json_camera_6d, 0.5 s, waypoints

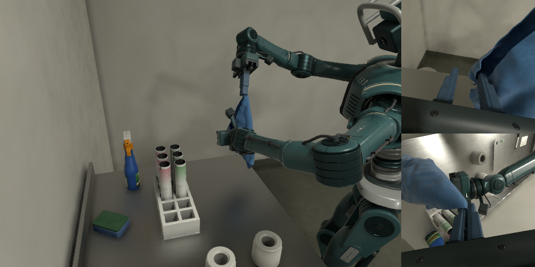R 146 -140 947, -9 96 -26, 28 -22 -93, 2. L 96 4 1023, -16 -8 98, 98 -8 16, 32. Camera 668, 0 -89 -46
{"right": {"position": [0.146, -0.140, 0.947], "rotation": [0.955, 0.161, 0.250, 0.282, -0.223, -0.933], "gripper": 0.002}, "left": {"position": [0.096, 0.004, 1.023], "rotation": [-0.070, -0.994, -0.089, 0.984, -0.084, 0.158], "gripper": 0.032}}

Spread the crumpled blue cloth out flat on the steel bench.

{"right": {"position": [0.146, -0.140, 0.947], "rotation": [0.954, 0.161, 0.251, 0.283, -0.223, -0.933], "gripper": 0.000}, "left": {"position": [0.096, 0.004, 1.023], "rotation": [-0.070, -0.994, -0.089, 0.984, -0.084, 0.158], "gripper": 0.032}}
